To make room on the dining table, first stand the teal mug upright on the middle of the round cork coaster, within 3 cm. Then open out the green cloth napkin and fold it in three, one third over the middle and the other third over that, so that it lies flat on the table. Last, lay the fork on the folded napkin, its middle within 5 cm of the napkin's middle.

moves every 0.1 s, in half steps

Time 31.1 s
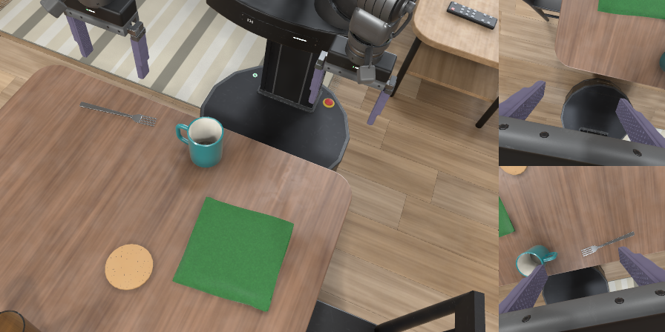C558 R444657402500600500408500540110e462582488 L554670390500600500408500539110e600573458

R500502506 L500502503
L490504504497504503500
R498502504 L477512504492510509500
L463518506488516513500
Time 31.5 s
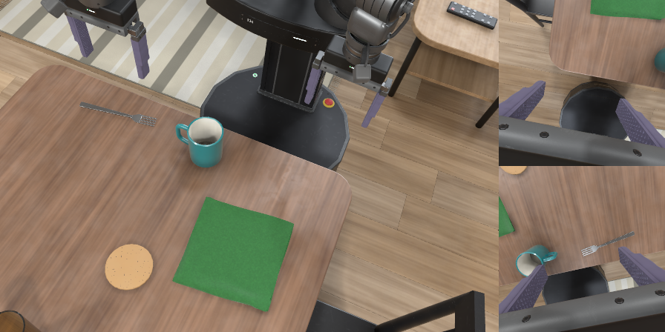C558 R444657402500600500408500540110e462582488 L551672390495600496410497544110e601572459

L454522506485520519500
L449524505483522520500
L447526507483522520500
L446526508482522522500
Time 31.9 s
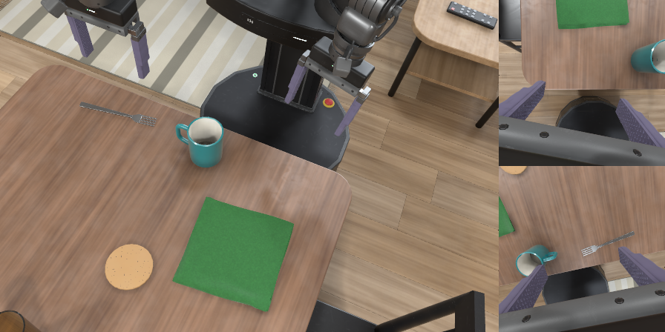C558 R444657402500600500408500540110e462582488 L541677391481597488419492558110e602572461

L449526508483522523500
L449524508485524522500
L446524508482524522500
L446524511482522522500
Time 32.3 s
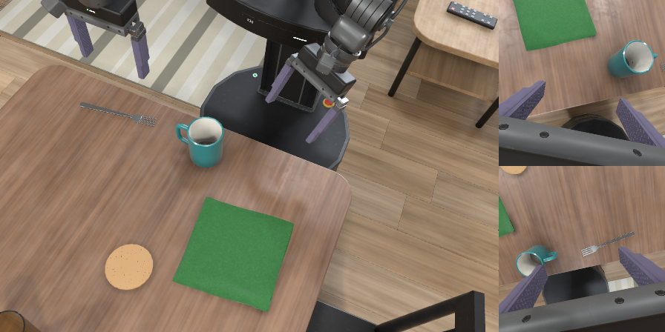C558 R444657402500600500408500540110e462582488 L530682392462590480432488573110e602572460

L446524511483522520500
L447524510483522520500
L447524510482522522500
L448524511483522520500
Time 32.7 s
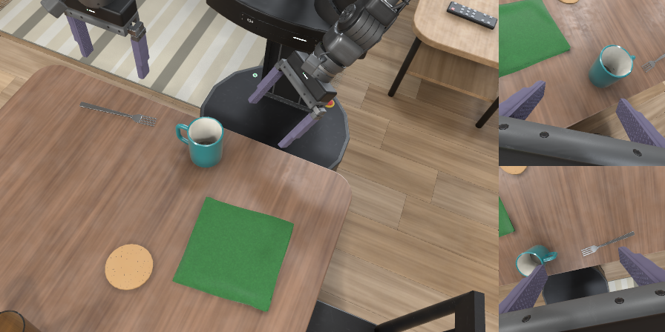C558 R444657402500600500408500540110e462582488 L517689393443579477450489586110e602575453

L450524510485522519500
L451520508485522522500
L450516510484522525500
L449516508483522523500
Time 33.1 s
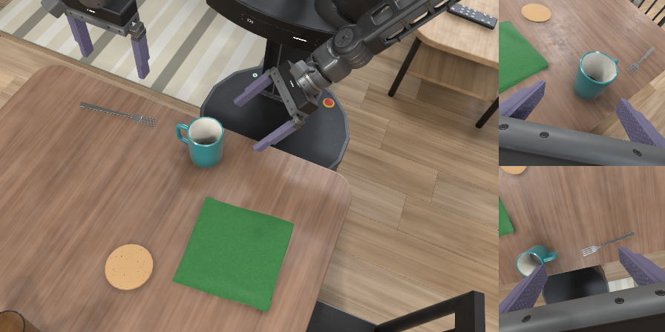C558 R444657402500600500408500540110e462582488 L508693395430568479465493593110e615591436

L449516508483522523500
L455516510486518520500
L467512508489514515500e533598462
L478508509492508509500e520570477
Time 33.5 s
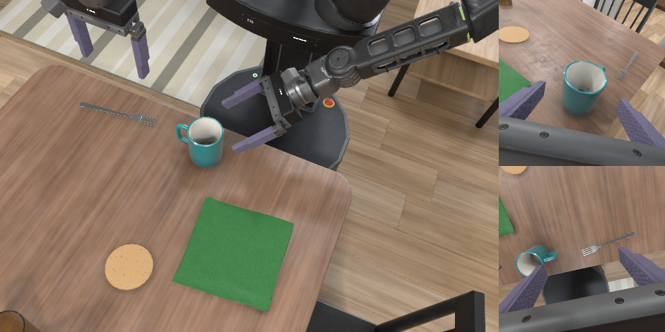C558 R444657402500600500408500540110e462582488 L498697396418555483480500598110e624613424

Le510534491
hold
L497500503
hold
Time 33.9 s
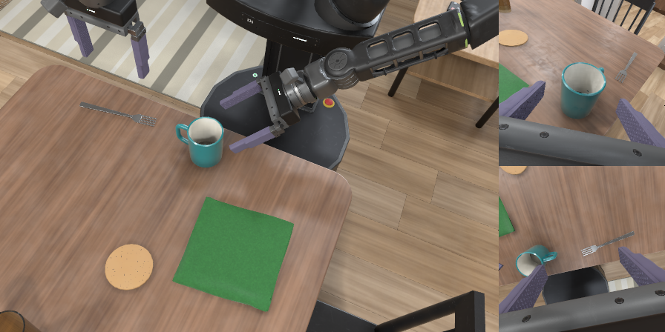C558 R444657402500600500408500540110e462582488 L498697396417554483480500598110e625616423

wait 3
L500502506500502500500
L498502507
L498502504
hold
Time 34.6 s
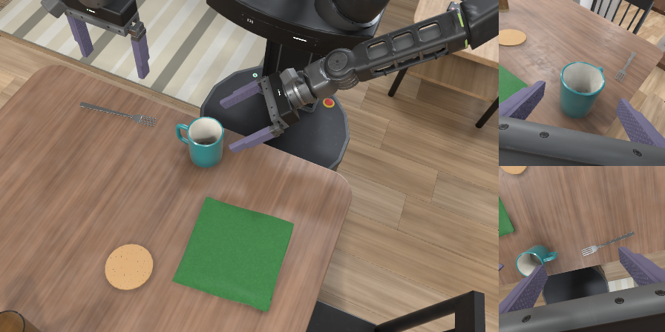C558 R444657402500600500408500540110e462582488 L498697397417554484481500598110e625617423

hold
L482514500
L462530496
L448540495
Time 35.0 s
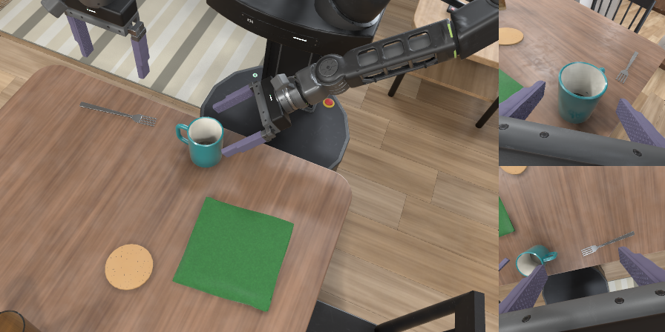C558 R444657402500600500408500540110e462582488 L492702396417554484481500598110e621620419

L445544495
L451538496
L459530496
L468524497
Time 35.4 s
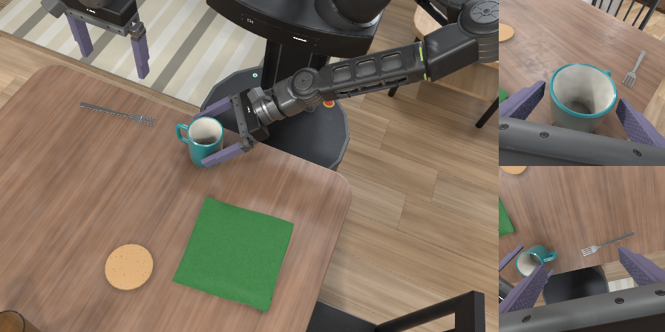C558 R444657402500600500408500540110e462582488 L482709394417554484481500598110e612630412

L472518498
L483510499
hold
hold
L500500503500500500460
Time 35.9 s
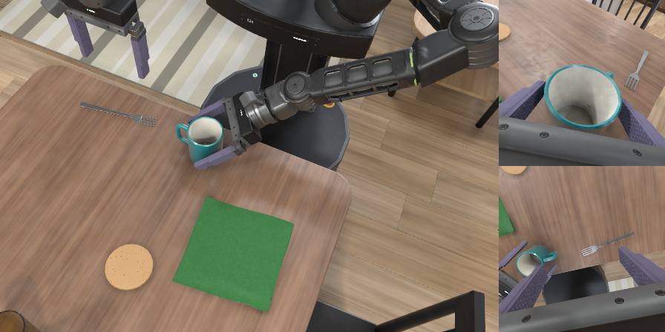C558 R444657402500600500408500540110e462582488 L479711394417554484481500598110e608632410

L500502503500500500460
L500502503500500500460
hold
hold
L498500504500500500460
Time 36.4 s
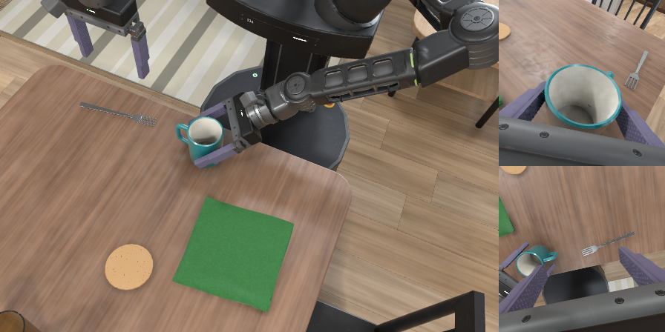C558 R444657402500600500408500540110e462582488 L479711393417554484481500598093e608632410

L498500504500500500460
L498500504500500500460
L497502503499500499490
L497502503499500499490
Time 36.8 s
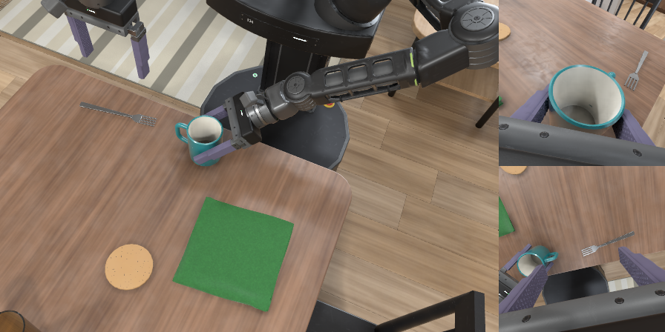C558 R444657402500600500408500540110e462582488 L479711394417554484481500598078e608632410

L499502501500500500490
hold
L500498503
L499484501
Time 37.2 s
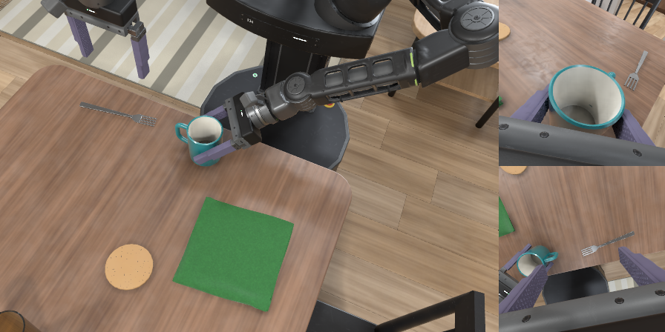C558 R444657402500600500408500540110e462582488 L479711393417554484481500598078e608632410

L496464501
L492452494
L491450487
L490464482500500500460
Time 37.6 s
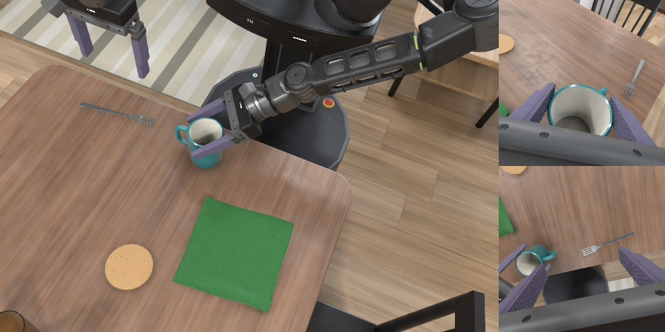C558 R444657402500600500408500540110e462582488 L478702391417554484481500598081e606621412

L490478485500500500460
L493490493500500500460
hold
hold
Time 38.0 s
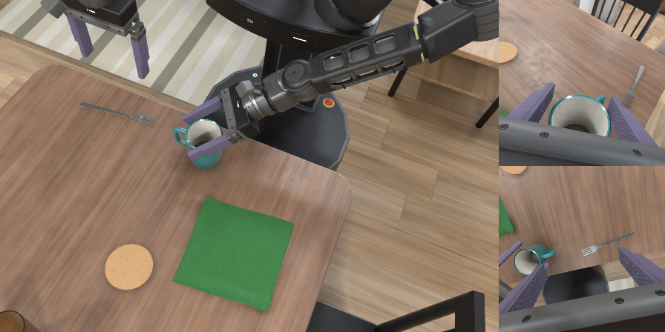C558 R444657402500600500408500540110e462582488 L477698389417554484481500598083e604618413

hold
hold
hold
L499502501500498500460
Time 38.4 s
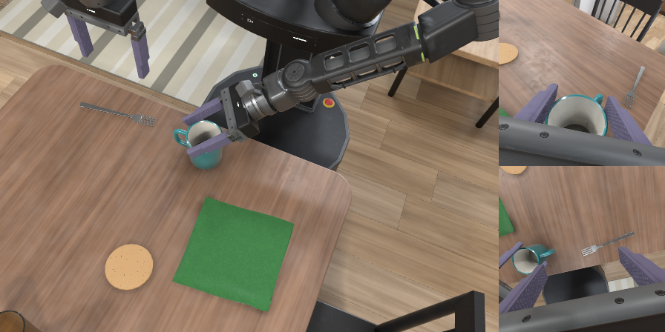C558 R444657402500600500408500540110e462582488 L477698389417554484481500598072e604618413

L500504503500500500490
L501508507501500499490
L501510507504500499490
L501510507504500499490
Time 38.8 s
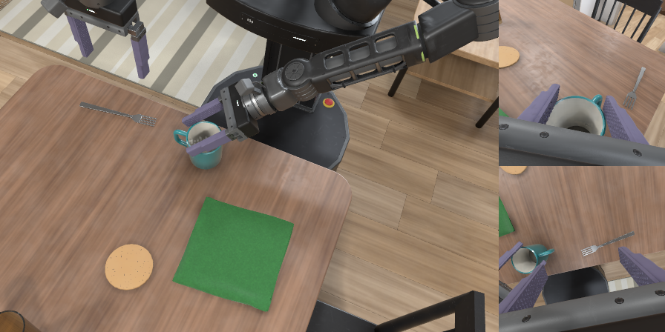C558 R444657402500600500408500540110e462582488 L476697388417553483481502598068e604618413

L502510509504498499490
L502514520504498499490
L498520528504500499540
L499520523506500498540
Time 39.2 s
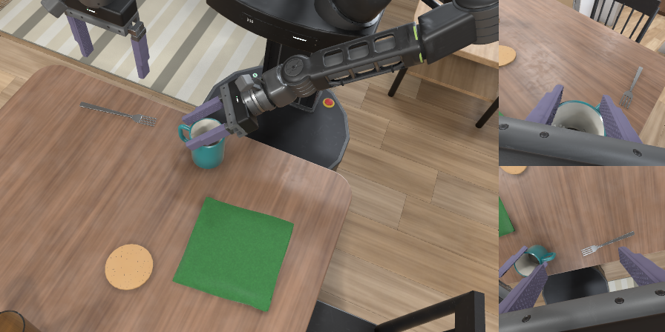C558 R444657402500600500408500540110e462582488 L476698391417553482481502598058e605620412

L501514513506500498540
L501514513506500498540
L501514513504500499540
L502512509504500499540
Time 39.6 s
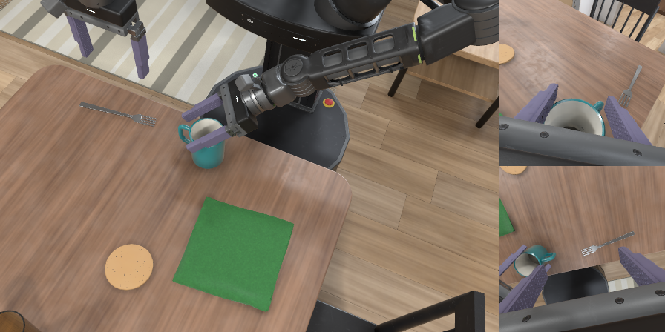C558 R444657402500600500408500540110e462582488 L476699392417553483481502598078e605620412

L500508506504500499537
hold
hold
hold
